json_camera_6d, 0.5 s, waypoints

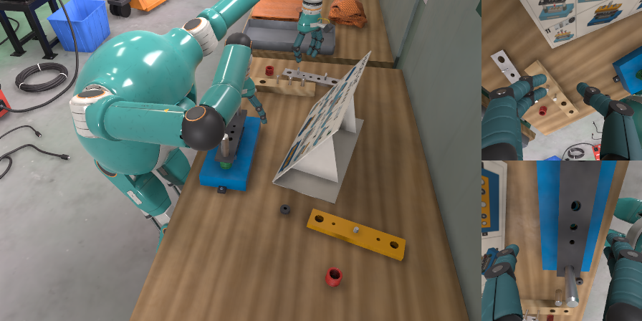R -3 -130 1049, 1 71 71, -100 -5 7, 126, tips 0 -75 145, 12 74 146, -12 74 147. L 219 -357 1153, 1 70 71, -76 47 -45, 45, tips 0 31 145, 12 -30 146, -12 -31 146. Base. Camera 784, -1 -70 -71
{"right": {"position": [-0.003, -0.130, 1.049], "rotation": [-0.085, 0.705, -0.704, -0.996, -0.052, 0.068], "gripper": 0.126, "thumb": [0.000, -0.075, 0.145], "index": [0.012, 0.074, 0.146], "middle": [-0.012, 0.074, 0.147]}, "left": {"position": [0.219, -0.357, 1.153], "rotation": [0.647, 0.536, -0.542, -0.763, 0.466, -0.449], "gripper": 0.045, "thumb": [0.000, 0.031, 0.145], "index": [0.012, -0.030, 0.146], "middle": [-0.012, -0.031, 0.146]}, "base": [0.000, 0.000, 0.000]}

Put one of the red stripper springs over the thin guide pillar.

{"right": {"position": [-0.003, -0.129, 1.049], "rotation": [-0.085, 0.706, -0.703, -0.996, -0.052, 0.068], "gripper": 0.126, "thumb": [0.000, -0.075, 0.145], "index": [0.012, 0.074, 0.147], "middle": [-0.012, 0.074, 0.147]}, "left": {"position": [0.219, -0.357, 1.152], "rotation": [0.646, 0.537, -0.542, -0.763, 0.466, -0.448], "gripper": 0.045, "thumb": [0.000, 0.031, 0.145], "index": [0.012, -0.030, 0.146], "middle": [-0.012, -0.031, 0.146]}, "base": [0.011, -0.050, 0.270]}
